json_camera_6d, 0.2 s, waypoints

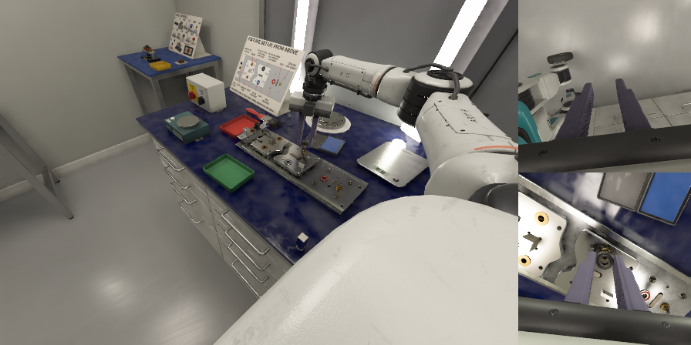R 161 -107 753, 0 73 68, 91 28 -29, 27. L -365 252 180, 0 73 69, -66 -51 54, 35. Base. Head -43 43. Camera 512, 0 -73 -68
{"right": {"position": [0.161, -0.107, 0.753], "rotation": [0.405, -0.622, 0.670, 0.914, 0.278, -0.295], "gripper": 0.027}, "left": {"position": [-0.365, 0.252, 0.180], "rotation": [-0.748, 0.455, -0.484, -0.664, -0.513, 0.544], "gripper": 0.035}, "base": [0.000, 0.000, 0.000], "head": [-0.751, 0.751]}

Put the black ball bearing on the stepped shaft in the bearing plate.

{"right": {"position": [0.162, -0.103, 0.757], "rotation": [0.406, -0.622, 0.670, 0.914, 0.280, -0.294], "gripper": 0.022}, "left": {"position": [-0.366, 0.252, 0.180], "rotation": [-0.742, 0.457, -0.491, -0.670, -0.507, 0.542], "gripper": 0.035}, "base": [0.000, 0.000, 0.000], "head": [-0.753, 0.750]}
